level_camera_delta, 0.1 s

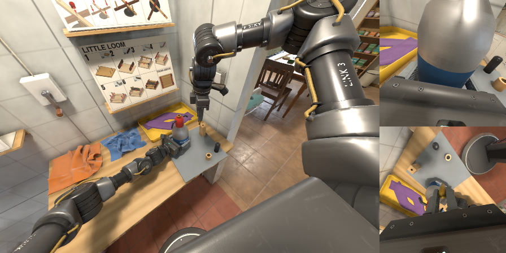R 45 368 437, 0 100 0, 7 0 -100, 17. L -48 603 508, 64 17 75, 76 0 -65, 92. Base. Head -22 45. Camera 668, 0 70 71, 100 0 0

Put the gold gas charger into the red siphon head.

R468484519500485500495 L500501501500500500488 B500500500 E499500
